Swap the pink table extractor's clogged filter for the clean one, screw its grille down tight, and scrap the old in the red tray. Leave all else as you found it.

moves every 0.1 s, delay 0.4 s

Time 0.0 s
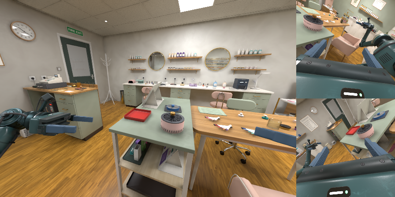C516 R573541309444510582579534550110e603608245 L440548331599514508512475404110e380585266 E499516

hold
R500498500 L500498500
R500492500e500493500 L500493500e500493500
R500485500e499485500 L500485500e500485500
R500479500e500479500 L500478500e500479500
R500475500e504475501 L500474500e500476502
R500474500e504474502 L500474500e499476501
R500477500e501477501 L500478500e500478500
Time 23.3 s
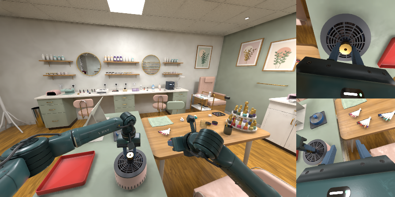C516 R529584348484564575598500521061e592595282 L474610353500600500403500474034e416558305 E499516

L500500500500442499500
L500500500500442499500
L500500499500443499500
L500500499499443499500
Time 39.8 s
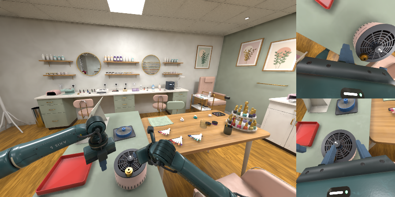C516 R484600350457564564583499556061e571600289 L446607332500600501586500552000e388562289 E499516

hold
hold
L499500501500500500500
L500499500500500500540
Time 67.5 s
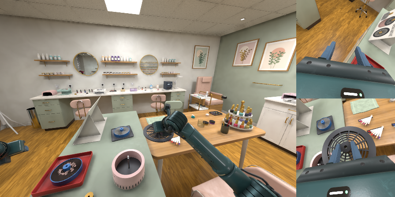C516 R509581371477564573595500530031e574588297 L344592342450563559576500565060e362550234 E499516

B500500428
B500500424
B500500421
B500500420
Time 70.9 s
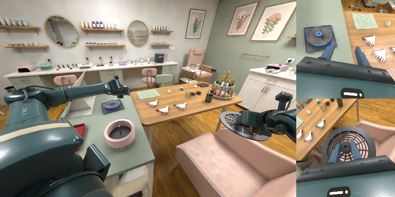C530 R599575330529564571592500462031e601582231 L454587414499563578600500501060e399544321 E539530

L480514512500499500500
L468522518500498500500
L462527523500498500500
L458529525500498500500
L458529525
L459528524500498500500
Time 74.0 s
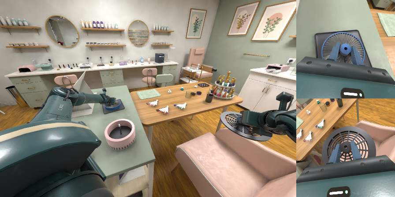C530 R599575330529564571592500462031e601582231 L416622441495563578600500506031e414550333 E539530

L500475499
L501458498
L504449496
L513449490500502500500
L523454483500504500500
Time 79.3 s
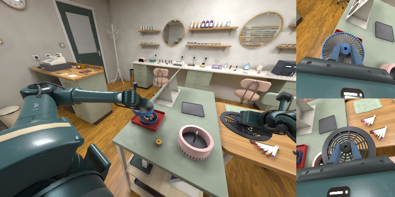C530 R599575330529564571592500462031e601582231 L490587381522563574596500471031e404543326 E539530

L537503479500517500500
L539503478500518500500
L540503476500518499500
L539503475500518499500e517495511
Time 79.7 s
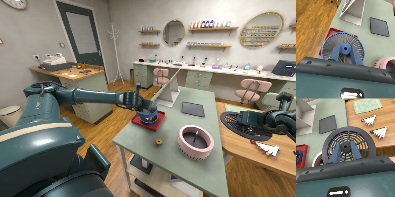C530 R599575330529564571592500462031e601582231 L497587377531563571592500460031e406542328 E539530

L537503474500519500500
L537502473500519500500
L537503472500518500500
L537502474500518500500
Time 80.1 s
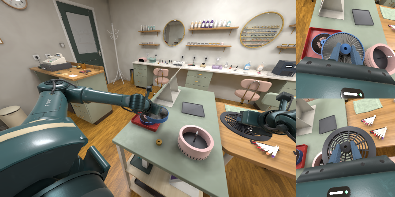C530 R599575330529564571592500462031e601582231 L514589367548563561579500438031e412542332 E539530

L533502477500516500500e522496510
L527502481500513499500e518494508
L520501486500510499500
L513501491500507500500
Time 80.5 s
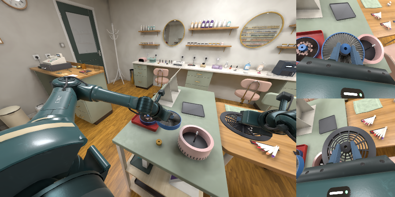C530 R599575330529564571592500462031e601582231 L531590355564563544557500418031e423540338 E539530

L506501495
hold
hold
L508500497
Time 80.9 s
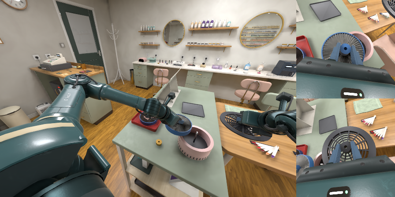C530 R599576330529564571592500462031e601582231 L540591349570563534544500410031e429539341 E539530

L517500494
L527500490
L533499488
L535499487e540498507
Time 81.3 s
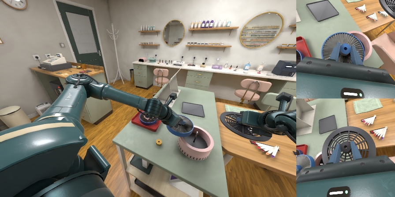C530 R599576330529564571592500462031e601582231 L541591348570563533543500410031e430539341 E539530

L533499488e539497504
L524501491e529499502
L516502494
L508503497
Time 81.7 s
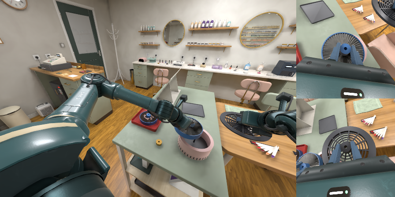C530 R599575330529564571592500462031e601582231 L553591343570563533543500410031e442539344 E539530

L503504499
L501504500
L500505500
L500508500
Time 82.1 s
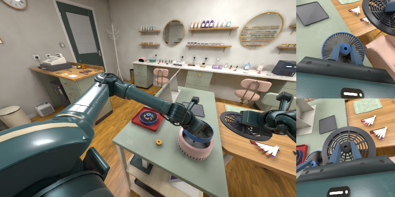C530 R599575330529564571592500462031e601582231 L563592340570563533543500410031e455539346 E539530

L500509500
L500506500
hold
hold
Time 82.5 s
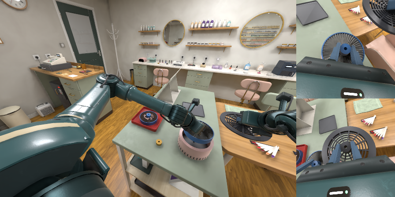C530 R599575330529564571592500462031e601582231 L563594340570563533543500410031e456540346 E539530

hold
L499509500
L499519500
L500526500e503514500
L500527500e503513500
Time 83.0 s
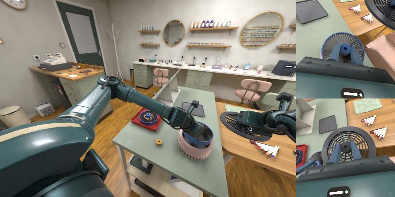C530 R599575330529564571592500462031e601582231 L563596340570563533543500410031e456542346 E539530

L500526500
L500524499
L500518499
L500512500
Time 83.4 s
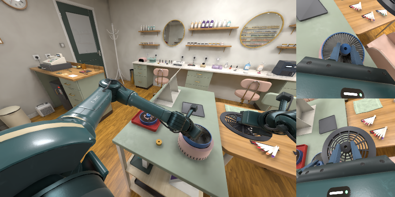C531 R599575330529564571592500462031e601582231 L563603340570563533543500410031e457546346 E539530

L500505500
hold
hold
L499501500500500500527
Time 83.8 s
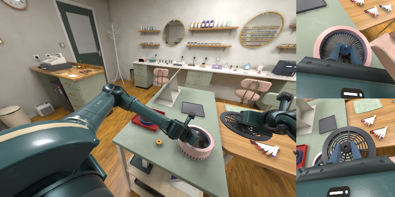C531 R599575330529564571592500462031e601582231 L563613340570563533543500410031e458553345 E539530

hold
hold
hold
hold
hold
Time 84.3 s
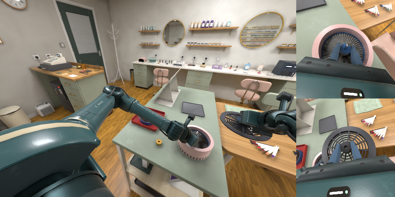C530 R599575330529564571592500462031e601582231 L563614340571562533543500410031e458553345 E539530

hold
hold
L500495499
L498485499
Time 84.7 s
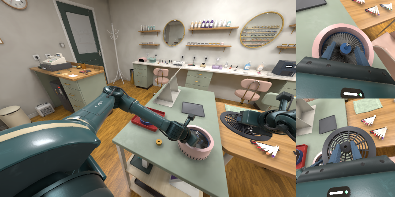C530 R599575330529564571592500462031e601582231 L563614340570563533543500410058e458553345 E539530

R496502502500499500500 L494474498499500501500e493479502
R488505505500497500500 L490468498498499502500e490472502
R476511511500495500500 L481469500496497505500
R466515516500492500500 L470478502493494509500
R458520519500490499500 L460488503489492513500
R455520520500489499500 L453497503487490516500
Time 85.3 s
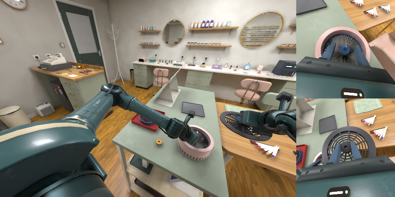C530 R599575331529564571593500462031e601582232 L562608339570563533543500410058e456549346 E539530

R454521521500489500500 L450503504486489518500
R454521521500489500500 L448507505485489519500e479486494
R457520519500489500500 L450511504485489519500e481491495
R461518517500490500500 L453514504485488519500
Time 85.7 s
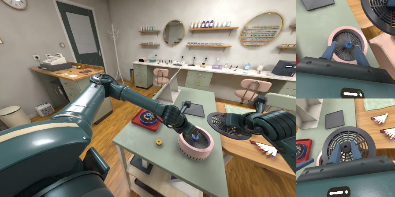C530 R586582337521564574596500472031e596585235 L550599340560574531550497413058e448538345 E539530

R469515514500492500500 L458521503485488518500
R479510510500495500500 L467529502487490517500
R488506505 L477534500489492514500
R495502502 L487534499491493511500
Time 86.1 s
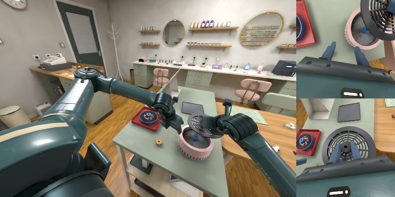C530 R566590345509564576599500488031e589588241 L529600342534592522564495423058e438533343 E539530

L494529499494495508500
R500499500500499500500 L498521499497497505500
L499513499498499503500
L499506500499499501500
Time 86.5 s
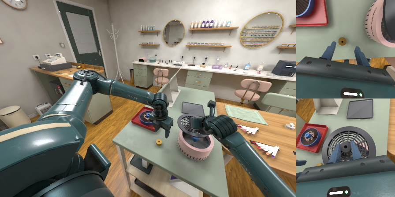C531 R556595350503564577600500496031e584589244 L515612342509599506576497435058e438536343 E539530

hold
hold
hold
hold
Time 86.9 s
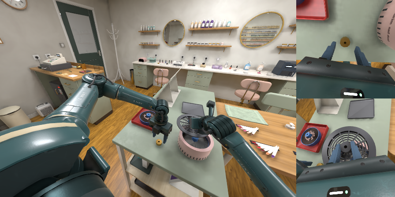C530 R556595350502564577600500497031e584589244 L513621342500600500579500439058e442540344 E539530

hold
L501499500
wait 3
R503500492 L500505501500509500500e501498500
R506500484 L500510501500517500500e503500501
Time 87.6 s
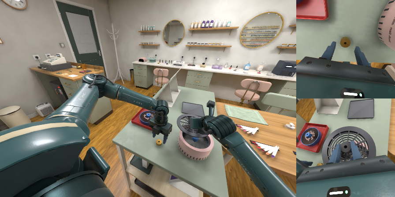C530 R556595350502564577600500497031e584589244 L513621342500600500579500439058e443540344 E539530

R508501479e509507483 L500514501500519500500
R507501480 L499517501500517500488
R505506486 L499518500500511500500e505505501
R503503494 L500512501501504500460e504502501
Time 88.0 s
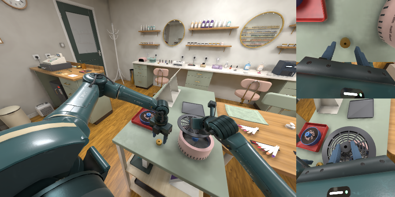C531 R557594348503564577600500497031e585588244 L513622342500600500574500433058e443538344 E539530

R501505497 L500507500501501500460e501502500
R500505499 L500503500500500500463e499502500
R500504500 L500501500
R500505500
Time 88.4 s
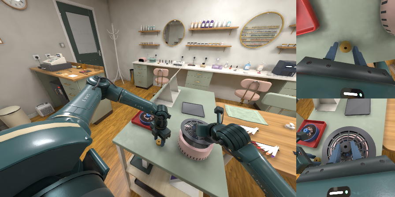C531 R559597341502564577600500497031e588593237 L513630343500600500559500419041e445543345 E539530

R500509500
R501509500
R500506500
R500502500
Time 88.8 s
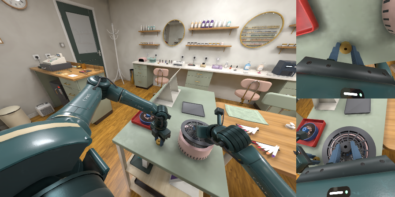C530 R559598340502564577600500497031e589593236 L513629343500600500559500419034e445542345 E539530

hold
hold
R500506500
R500512500
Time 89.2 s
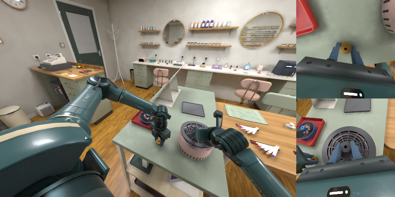C530 R560601340503564577600500497031e588594235 L513630343500600500559500419034e445542345 E539530

R500513500
R500511500
R500509500
R501508500
hold
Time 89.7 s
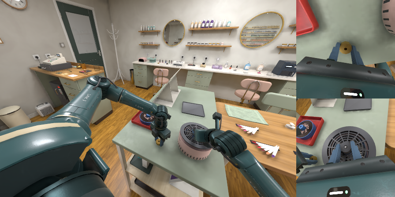C530 R559604340502564577600500497031e588595234 L513629343500600500559500419034e445542345 E539530

hold
hold
R500502500499500500532 L500492500500493500500
L500480500500485500500
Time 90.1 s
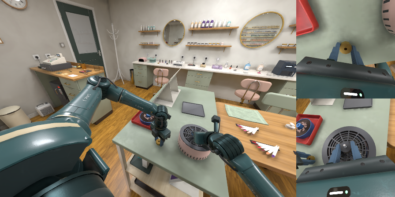C530 R560607341502564577600500497031e587596233 L513630343500600500559500419034e445542345 E539530

L501465500500475500500
R499498499 L501454500499467500500
R499490495 L505448500499460500500e495476497
R501480490501501500500 L513448499500456500500
R508473484501503500500 L527455497500452500500
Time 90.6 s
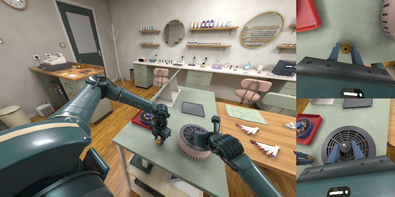C531 R560607340502564577600500497042e587596233 L513626342500600500567500425034e444541345 E539530

R516471479500505500500 L539466497499451500500
R529477476500508500500 L548480497499455500500
R541485475500511500500 L553490496500460500500
R548491474500513500500 L555497496500463500500
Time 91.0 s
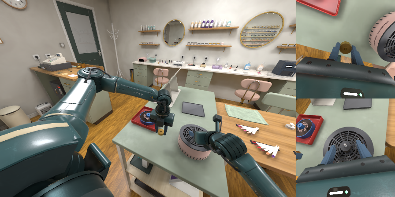C531 R560603338503564577600500497063e588596232 L515606342500600500596500472034e442532344 E539530

R550493474500514500500 L555499496500465500500
R550495475500515500500 L550500496500468500500
R549495475500514500500 L544500497500472499500e543500488
R544495477500513500500 L532500498500479499500e532498489
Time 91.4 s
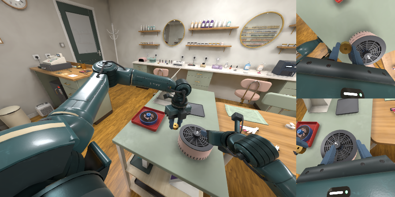C530 R574593327513563576599500483063e596594224 L537595341500600500590500543034e466527343 E539530

R537495481500511500500 L521500499500487499500e520499492
R527497486500508500500 L510500500500494499500e510500496
R518498491500505500500 L503500501500498500500e503501499
R509499496
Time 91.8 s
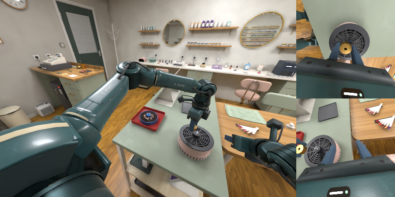C531 R595592316528564572593500463063e602592213 L557596339500600500563501578034e485527338 E539530

hold
R500500500
hold
hold
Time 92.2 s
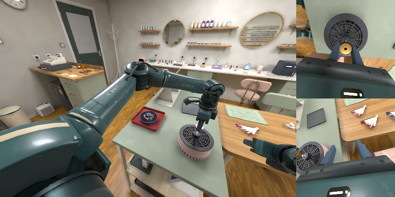C530 R605591311535564569589500454063e604592210 L561596339500600499556500583034e487527337 E539530

L499505500
R500500500500501500500 L499510501
L499510501
L500507500
L500507500
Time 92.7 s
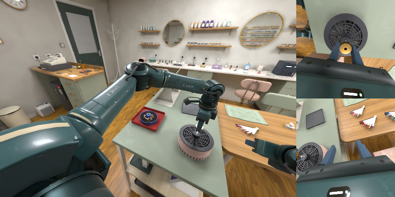C530 R605591311535564568589500454063e604591210 L561596339500600500556500583034e487528337 E539530

L500508500
hold
hold
hold
